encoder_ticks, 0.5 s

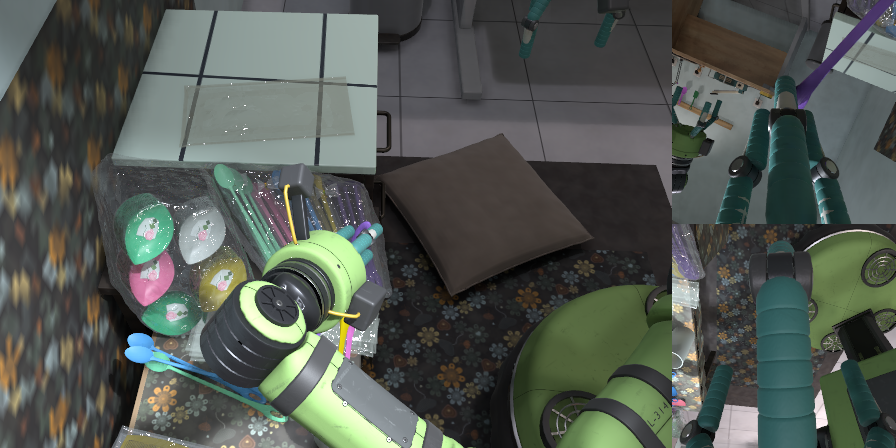R joints 115 -1 -70 70 -71 115 -100, 409 58 396, 0 0 -100, 0 -100 0, 102. L joints 130 99 -104 84 141 -98 169, 368 429 338, 30 -80 -52, 38 60 -70, 24. Torso joints 304. Camera 85 719 888, 46 -41 -79, -67 -74 0
3354,2036,1253,2848,1238,3361,910,102,3525,3169,863,3005,3647,929,3973,24,304

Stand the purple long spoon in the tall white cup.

3353,2038,1251,2851,1239,3358,911,102,3199,3251,1101,3048,3756,1037,4018,1,306
